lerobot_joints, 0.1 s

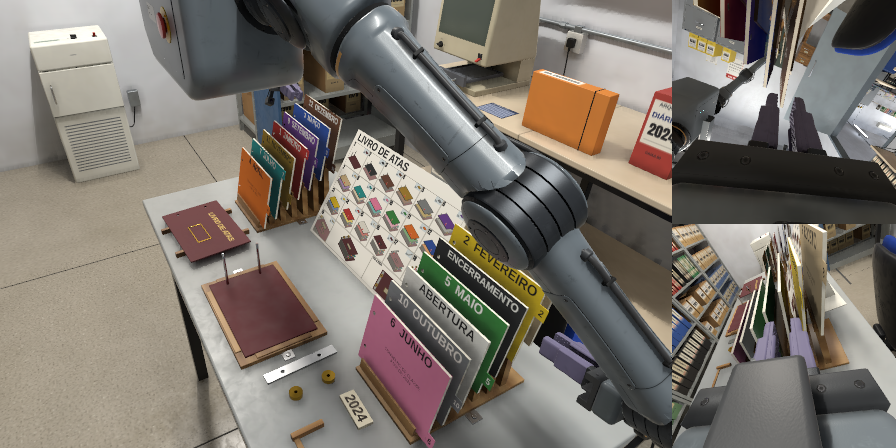R joints 29 59 -91 29 11 115 50, 286 -524 222, -3 99 -14, 98 0 -20, 17. L joints 52 58 -115 32 -19 114 26, 354 510 263, -3 -99 -14, 98 0 -21, 17. Torso joints 635. Base. Camera -231 -797 773, 40 72 -57, 88 -48 0
{"right_j1.pos": 29.3, "right_j2.pos": 59.1, "right_j3.pos": -91.3, "right_j4.pos": 28.7, "right_j5.pos": 10.7, "right_j6.pos": 114.6, "right_j7.pos": 49.6, "right_grip.pos": 18, "left_j1.pos": 51.6, "left_j2.pos": 57.9, "left_j3.pos": -114.7, "left_j4.pos": 31.9, "left_j5.pos": -18.5, "left_j6.pos": 113.5, "left_j7.pos": 26.3, "left_grip.pos": 18, "t1.pos": 635.1, "forward.pos": 0.0, "left.pos": 0.0, "turn_left.pos": 0.0}

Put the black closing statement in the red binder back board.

{"right_j1.pos": 29.8, "right_j2.pos": 60.9, "right_j3.pos": -91.6, "right_j4.pos": 31.7, "right_j5.pos": 11.0, "right_j6.pos": 113.4, "right_j7.pos": 50.1, "right_grip.pos": 18, "left_j1.pos": 53.1, "left_j2.pos": 59.3, "left_j3.pos": -115.4, "left_j4.pos": 34.5, "left_j5.pos": -18.8, "left_j6.pos": 112.4, "left_j7.pos": 26.5, "left_grip.pos": 18, "t1.pos": 611.5, "forward.pos": 0.0, "left.pos": 0.1, "turn_left.pos": 0.0}
